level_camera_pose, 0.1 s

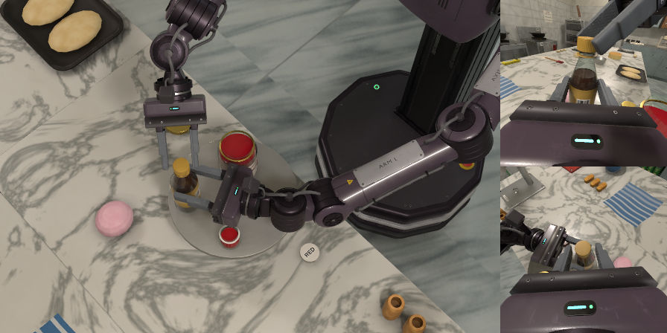R -138 1318 652, 6 67 -74, -100 0 -8, 44. L -133 1394 644, -95 8 31, 31 -1 95, 53. Camera 1579, -1 90 44, 100 1 0
R465830413506567426400500492044 L467849411405508531531499595053

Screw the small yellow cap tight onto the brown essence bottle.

R465829412518567428403500476004 L467849411405509531531500595043
